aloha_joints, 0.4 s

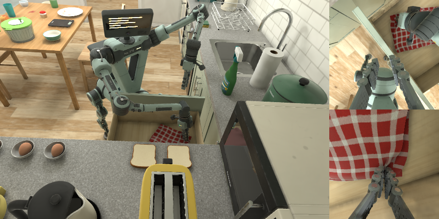R joints 76 18 -91 77 -111 75 -123, 646 -20 669, 21 2 -98, -7 100 1, 2. L joints 133 35 -118 106 124 -73 80, 498 83 946, 5 -14 -99, 35 -92 15, 27. Torso joints 278. Camera 1059 -709 1686, -47 53 -70, 70 71 6
[2.314, 0.610, -2.059, 1.851, 2.170, -1.268, 1.403, 0.23, 1.333, 0.318, -1.580, 1.339, -1.945, 1.314, -2.145, 0.02, 0.278]

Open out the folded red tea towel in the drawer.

[2.314, 0.609, -2.059, 1.851, 2.171, -1.269, 1.403, 0.23, 1.342, 0.322, -1.578, 1.343, -1.924, 1.341, -2.145, 0.00, 0.278]
